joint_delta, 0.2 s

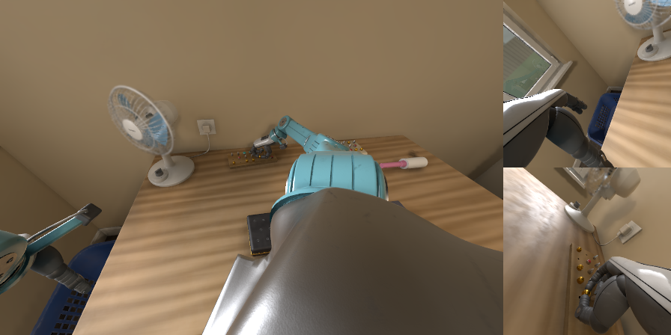R joints -5 63 30 48 100 -62 -69, 340 -716 25, 6 1 -100, 99 10 6, 2, tips 18 34 106, 18 58 108, 7 44 69. L joints 79 2 -66 107 34 -115 78, 471 -43 225, 0 0 -100, -100 0 0, 96, tips 15 12 123, 21 -106 124, 4 -106 125. Torso joints 250. Base. Head -68 42. Camera 123 -78 562, 28 -69 -67, -93 -38 0

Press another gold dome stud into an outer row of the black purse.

R444523562545513444496498t500504498i501494497m500500498 L500500500501500500500500 B500500500 E501500
